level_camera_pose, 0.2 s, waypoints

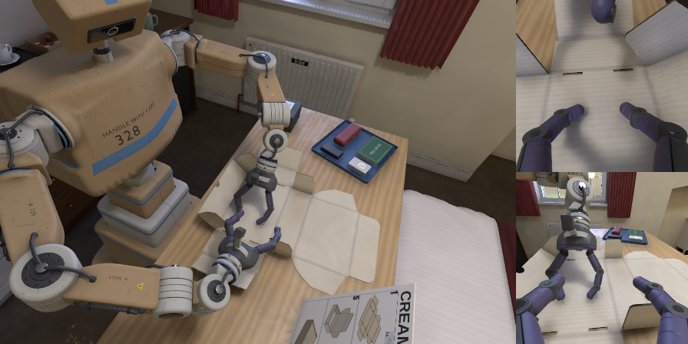R 48 632 406, 44 24 87, 89 1 -46, 88, tips 0 -56 145, 0 49 147. L 26 718 483, -26 76 -60, -92 0 39, 45, tips 0 31 145, 0 -31 146. Base. Camera 736, 5 73 68, 100 -7 0
R512658351544524587589501454088t500500500i500500500 L507680371474576440408500539045t500500500i500500500 B500500500

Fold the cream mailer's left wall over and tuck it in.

R520661349546528584587507451082t500505501 L506682371475576441408500539071t500516502i500490501
